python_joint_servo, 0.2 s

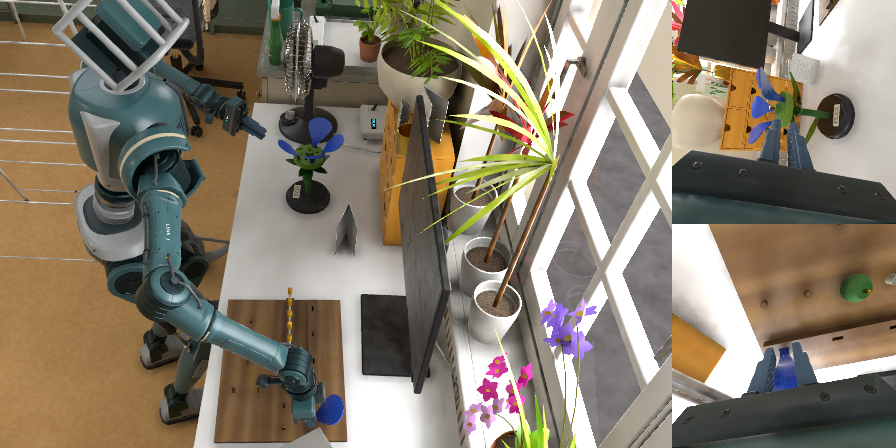R joints 104 111 -134 76 -85 50 169, 195 -698 784, 15 -7 -99, 40 91 0, 24. L joints 26 69 -60 128 -146 3 -69, 401 109 946, 54 -80 -24, -14 20 -97, 11. Torso joints 405. Base. Camera -127 -1315 2111, 35 61 -71, 89 -44 6
right.servo_j([1.813, 1.935, -2.333, 1.326, -1.485, 0.865, 2.946])
right.gripper.move(0.024)
left.servo_j([0.445, 1.197, -1.043, 2.230, -2.551, 0.046, -1.209])
left.gripper.move(0.011)
torso.move(0.405)
base.move(0.000, 0.000, 0.000)

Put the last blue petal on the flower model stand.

right.servo_j([1.824, 1.922, -2.370, 1.311, -1.468, 0.841, 2.939])
